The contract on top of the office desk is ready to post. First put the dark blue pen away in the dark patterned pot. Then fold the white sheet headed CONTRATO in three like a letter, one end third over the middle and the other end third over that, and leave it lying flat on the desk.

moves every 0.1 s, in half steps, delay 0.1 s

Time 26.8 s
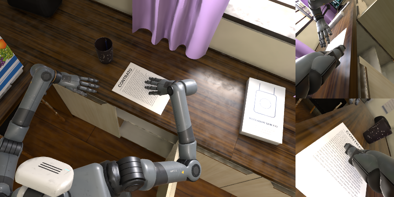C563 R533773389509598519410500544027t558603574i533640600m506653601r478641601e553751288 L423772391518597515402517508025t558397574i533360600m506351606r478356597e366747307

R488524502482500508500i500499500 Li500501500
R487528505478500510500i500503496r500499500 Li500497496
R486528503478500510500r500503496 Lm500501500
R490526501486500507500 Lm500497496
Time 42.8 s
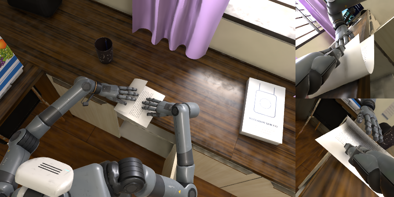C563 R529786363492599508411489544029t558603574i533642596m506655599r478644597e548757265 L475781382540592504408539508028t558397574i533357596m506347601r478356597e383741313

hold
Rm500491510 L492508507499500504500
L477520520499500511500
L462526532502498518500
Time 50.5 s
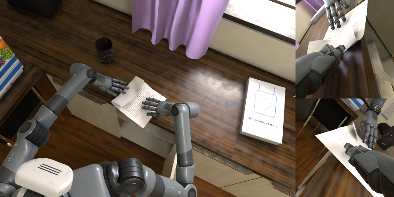C563 R529785363492599508411489544028t558603574i533642596m506652602r478644597e548757265 L456786398503599510400503506032t558397574i534355591m506342594r478356597e397726318

R501472502m499493506 L497516499i499503506
R501466496m499497502 L497516499i499504507m500513514
R506474468499504503500m500505495 Li499505508m500515516
R512490437500508506500m500508492 Lm500516517
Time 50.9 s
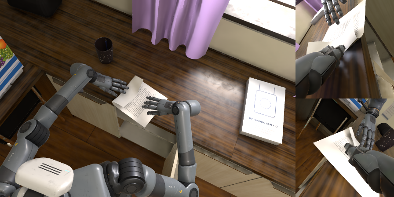C563 R529778360493599507411491545024t558603574i533642596m506645609r478644597e549755263 L456786398504599509400504506031t558397574i534355593m506343596r478356597e397726318

R513498421501510508500m500507493 Lm500517517
R515498421501510508500m500504496 Li499506507m500517517
R514498423499510509500 Li499506507m500517517
R513500426499510509500 Lm500517517
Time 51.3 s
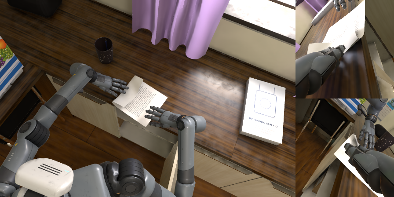C563 R532777344488599509415485551028t558603574i533642596m506652602r478644597e543756249 L456785398505599509400504506030t558397574i533356595m506345598r478356597e397726318

R509512434498508507500
R505526441498508507500 Li499505507m500518517
R505532446496510508500 Lm500518517
R503532448496510506500
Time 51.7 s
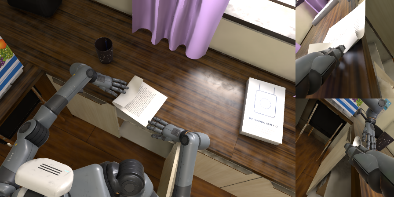C563 R533781328483598510421480558028t558603574i533642596m506653601r478644597e530755232 L456785398505599509400505506029t558397574i533357596m506346600r478356597e397726318

R500540468 Lm500519517
R497548491497500503500 Li499504505m500519517
R496552501 Li499504504m500519517
R494548502496500501500 Li499503503m500519517
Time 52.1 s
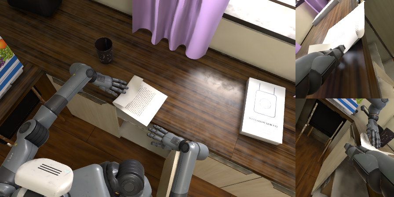C563 R532791323481598509422479559028t558603574i533642596m506653601r478644597e524756229 L457785398505599509400505506028t558397574i533357597m506347601r478356597e397726318

R496530501
Li499503503
hold
Lm500519517
Li500503501
hold
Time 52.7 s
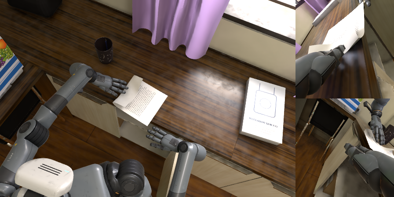C563 R532794323481598508423480560028t558603574i533642596m506653601r478644597e523757229 L457785398506599509400505506028t558397574i533358598m506347601r478356597e397726318

R500502506 Li500501499
Li500502500
R502502506
Li500501501
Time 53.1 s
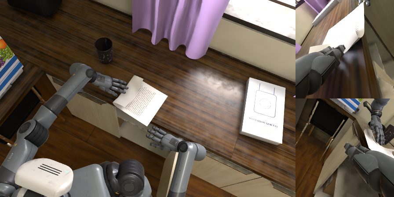C563 R532794323481598508422480560028t558603574i533642596m506653601r478644597e524757229 L457785398506599510400505507027t558397574i533359596m506347601r478356597e397726318

hold
Li500501502
R492502509500498500500
R479502518500496500500
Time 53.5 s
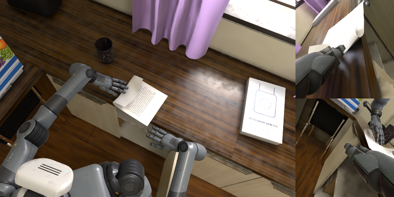C563 R532794323481598508422480560028t558603574i533642596m506653601r478644597e524757229 L456785398506599510400505507028t558397574i533359596m506347601r478356597e397726318

R471502525500494500500 Li500501503
R467502528500492500500 Lm500520518
R467502528500492500500
R467502528500494500500
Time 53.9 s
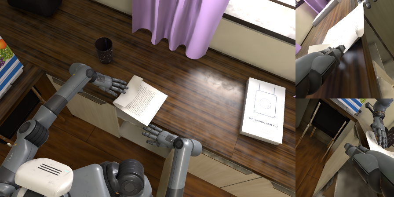C563 R526794327480598508420480556028t558603574i533642596m506653601r478644597e525759232 L456785398506599510400505507028t558397574i533358597m506347601r478356597e397726318

R474502522500496500500
hold
hold
Li500502502m500521518
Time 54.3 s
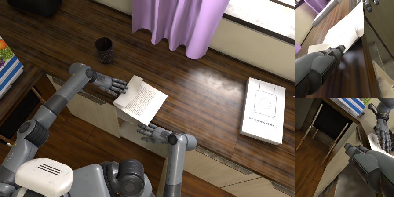C563 R521794331481598507418480553028t558603574i533642596m506653601r478644597e526760235 L456785398506599510400505507028t558397574i533358597m506346601r478356597e397726318

hold
R501494504
R504480507 Lm500521518
R508470512 Li500501501
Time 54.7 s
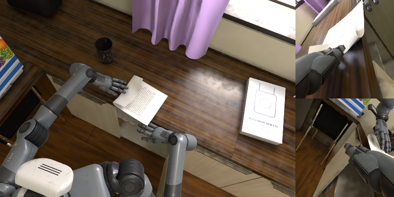C563 R521792332480598507418480554028t558603574i533642596m506653601r478644597e527760235 L457785398506599510400505507028t558397574i533358597m506347601r478356597e397726318

R513468521
R524472532
R535482547502500499500
R540490562 Li500500501
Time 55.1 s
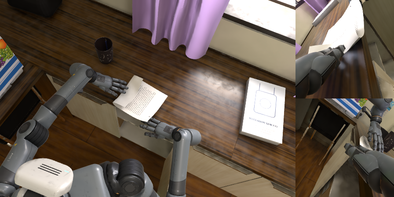C563 R525786336481598507418480553028t558603574i533642596m506653601r478644597e531760239 L457785398506599510400505507028t558397574i533358597m506347601r478356597e397726318

R543498570504500501500
R540502569506500500500
R538502561506500500500 Li500500499
R530500549507500502500 Li500499499
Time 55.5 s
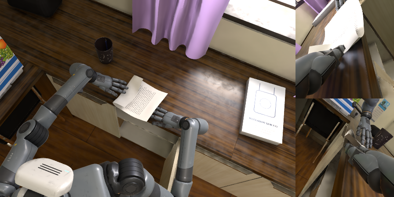C563 R534785350480597511418477552028t558603574i533642596m506653601r478644597e539761252 L457785398506599510400505507028t558397574i533357597m506347601r478356597e396726318

R519496536505500502500 Li500499498
R504490524504500505500
R491482518505500509500 Li500499497
R481478517506500511500 Li500499497
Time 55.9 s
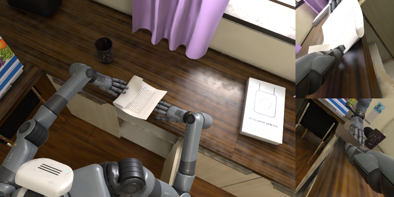C563 R537783357477596515419472551028t558603574i533642596m506653601r478644597e542762260 L457785398506599510400505507028t558397574i533357597m506347601r478356597e396726318

R470478523509500514500 Li500499497
R461482528509500514500 Li500499497
R452490533506500513500 Li500499496
R448498535506500511500 Li500498495
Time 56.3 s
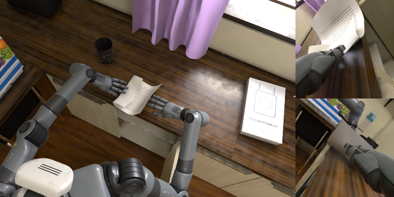C563 R528778363467592521422461549028t558603574i533642596m506653601r478644597e539765263 L457785398506599510400505507028t558397574i533357596m506347601r478356597e397726318

R447506535504502507500 Li500498495
R448512535501500504500 Li500500501
R453516531501500502500 Li500500502
R463516528 Li500501503
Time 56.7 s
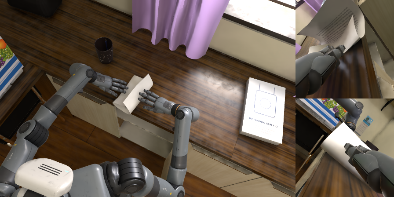C563 R518779369463590523424457548028t558603574i533642596m506653601r478644597e537768266 L457785398506599510400505507029t558397574i534355593m506347601r478356597e396726318

R471516521499500498500 Li500502502m500522519
R484514514
R494508508499500498500 Li500501501
R499504504
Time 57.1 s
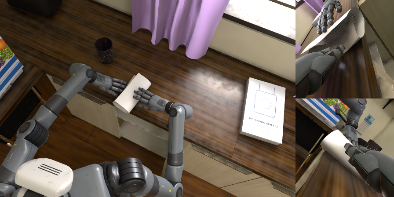C563 R513781373465591523423458548028t558603574i533642596m506653601r478644597e536769269 L457785398506599510400505507028t558397574i533357596m506347601r478356597e396726318

hold
R501504502
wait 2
R501506504
hold
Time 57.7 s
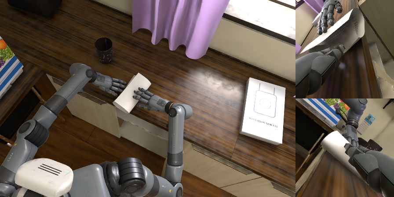C563 R513781373465591523423458548028t558603574i533642596m506653601r478644597e536769269 L457785398506599510400505507028t558397574i533357596m506347601r478356597e396726318

Lm500523519
hold
hold
hold
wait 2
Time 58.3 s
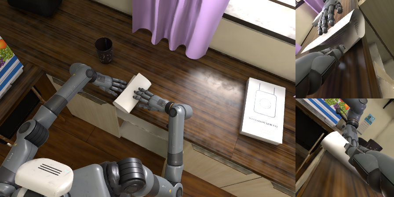C563 R513782373465591523423458548028t558603574i533642596m506653601r478644597e536769269 L457785398506599510400505507028t558397574i533357596m506347601r478356597e396726318

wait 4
Lm500522519
hold
R499506503497500499500
R498512501496500493500
R499518498492500490500
R504518499491500486500
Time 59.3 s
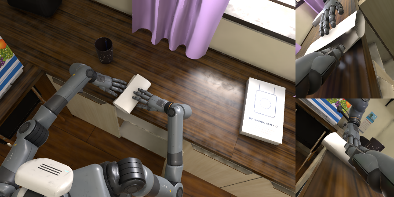C563 R513784372469593520422463550028t558603574i533642596m506653601r478644597e537769268 L456785398506599510400505507028t558397574i533357596m506347601r478356597e396726318

R504518501490500484500 Lm500523520
R504518501491500486500
R504518501494500489500
R503518501496500493500
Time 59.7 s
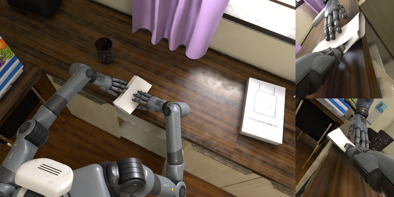C563 R514787371478596515418473551028t558603574i533642596m506653601r478644597e539767269 L456785398506599510400505507028t558397574i533357596m506347601r478356597e396726318

R503518501497500497500 Lm500524520
R503518503
R503518503
Ri500500501
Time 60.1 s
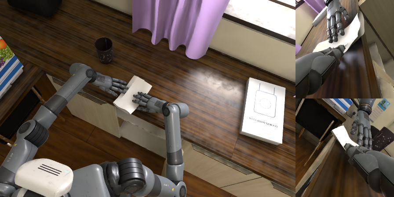C563 R514789371479597514418475551030t558603574i533643595m506655598r478645596e539767269 L457785398506599510400505507028t558397574i533357596m506347601r478356597e397726318

Ri500499502m500497504
Rm500496505
Ri500498503m500495506r500499502
R499506504m500495506r500498502
R496496506i500497503m500494507
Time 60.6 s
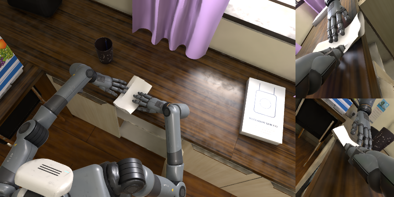C563 R514790371478596515418474551030t558603574i534644595m506655598r478645596e539767268 L457785398506599510400505507028t558397574i533357596m506347601r478356597e397726318

R494488506498500501500i500498502
R494488508501500504500m500496505
R499492504502500506500i500501499m500499501r500501499
R511496496502500506500i500501499m500502497
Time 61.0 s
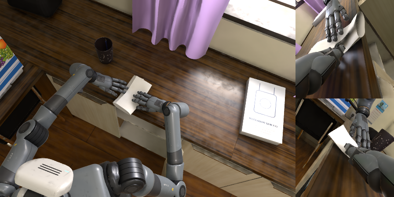C563 R513787371477596515419472551026t558603574i533642598m506650605r478643598e539767269 L457785398506599510400505507028t558397574i533357596m506347601r478356597e396726318

R524500490m500503496
R529502486
R531502485
R527500486499500498500
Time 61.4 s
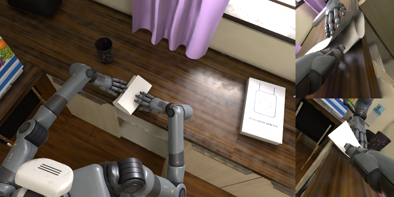C563 R518786368474595516419470551028t558603574i533643597m506653601r478644597e539766266 L457785398506599510400505507028t558397574i533357596m506347601r478356597e396726318

R522500490
R512502498497500499500 Lm500524519
R503502503
hold
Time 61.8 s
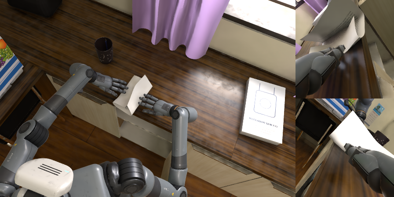C563 R522786366476596516419471551028t558603574i533643597m506653601r478644597e540765265 L457785398506599510400505507028t558397574i533357596m506347601r478356597e397726318

hold
hold
hold
hold
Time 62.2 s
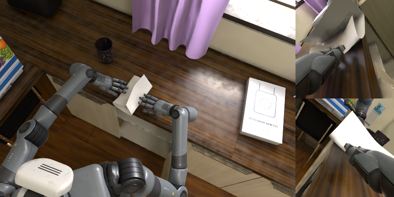C563 R521786366476596516419471551028t558603574i533643597m506653601r478644597e540765265 L457785398506599510400505507028t558397574i533357596m506348601r478356597e397726318

hold
hold
hold
hold
R489498480497500497500
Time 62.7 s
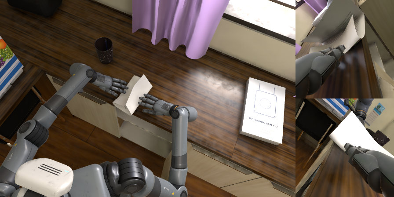C563 R521786366476596516419471551028t558603574i533643597m506653601r478644597e540765265 L457785398506599510400505507028t558397574i533357596m506348601r478356597e397726318

R479496458496500493500
R477496453495500491500 Lm500523520
R478500461496500493500
R481510481496500495500
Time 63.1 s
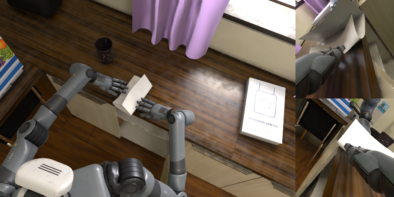C563 R517784358480597513418476552028t558603574i533643597m506653601r478644597e538764256 L457785398506599510400505507028t558397574i533357596m506347601r478356597e397726318

R485518501494500496500
R491520510
R495518510497500497500 Lm500523519
R498516507
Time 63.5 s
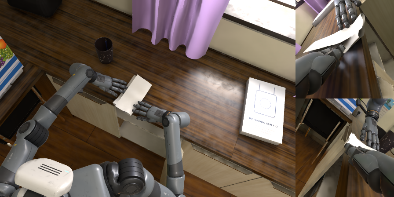C563 R515787356483598511417480552028t558603574i533643597m506653601r478644597e538764256 L456785398506599510400505507028t558397574i533357596m506347601r478356597e396726318

R499514504m500499502
R501502502500500500500m500498503
R506490504500500500500m500497504
R520482516498500501500m500497503
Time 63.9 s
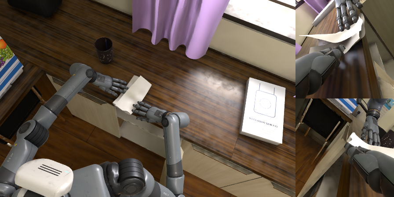C563 R514788357483598512417479552029t558603574i533643596m506654600r478644597e538764256 L457785398506599510400505507028t558397574i533357596m506347602r478356597e396726318

R539480533499500503500m500499501
R550486559501500502500m500500499
R552496577m500501499
R548504583
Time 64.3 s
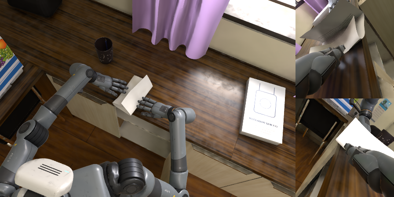C563 R523784365481598512417478552028t558603574i533643597m506652602r478644597e543763268 L457785398506599510400505507028t558397574i533357596m506347602r478356597e396726318

R539510576
R517514549
R498518524499500496500
R491520511498500494500
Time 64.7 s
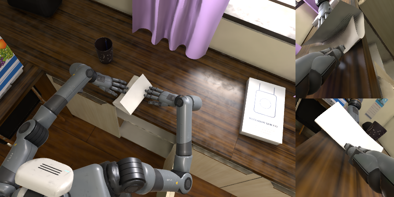C563 R529785378482598511417478552028t558603574i533643597m506653601r478644597e545762279 L457785398506599510400505507028t558397574i533357596m506347602r478356597e396726318

R492518507
R495516504499502498500
R499514503
R503504501
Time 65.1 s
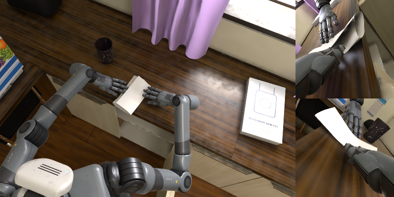C563 R528788379484598511417480552029t558603574i533643597m506654600r478644597e545762279 L457785398506599510400505507028t558397574i533357596m506347602r478356597e397726318

R502488499
R492464494496500493500m500497503
R480444490492500488500m500499501
R460432488488500483500
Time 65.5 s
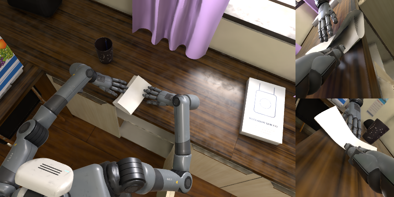C563 R527782377487599510417484553028t558603574i533643597m506652602r478644597e547760278 L457785398506599510400505507028t558397574i533357596m506347602r478356597e396726318

R444432490485500480500m500501499 Lm499522518
R438438492484500478500
R443448494487500481500
R463472498492500490500
